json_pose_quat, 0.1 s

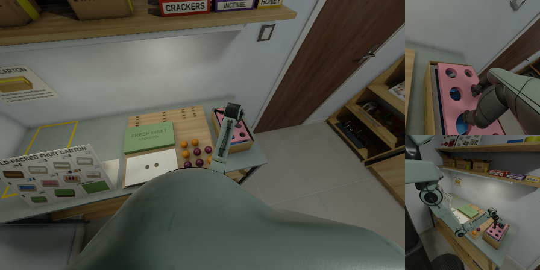R 583 -306 130, 1 -1 -100, 72 -70 1, 24, tips 20 26 149, 20 84 150, 8 54 76, -13 51 67. Base. Head -12 57. Camera 98 -14 812, 53 -11 -84, -20 -98 0
{"arm": {"position": [0.583, -0.306, 0.130], "rotation": [0.006, 0.921, 0.390, 0.001], "gripper": 0.024, "thumb": [0.020, 0.026, 0.149], "index": [0.020, 0.084, 0.150], "middle": [0.008, 0.054, 0.076], "ring": [-0.013, 0.051, 0.067]}, "base": [0.000, 0.000, 0.000], "head": [-0.203, 1.000]}

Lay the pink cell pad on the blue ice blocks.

{"arm": {"position": [0.583, -0.306, 0.121], "rotation": [0.007, 0.921, 0.390, 0.001], "gripper": 0.009, "thumb": [0.022, 0.040, 0.146], "index": [0.021, 0.070, 0.146]}, "head": [-0.205, 0.999]}
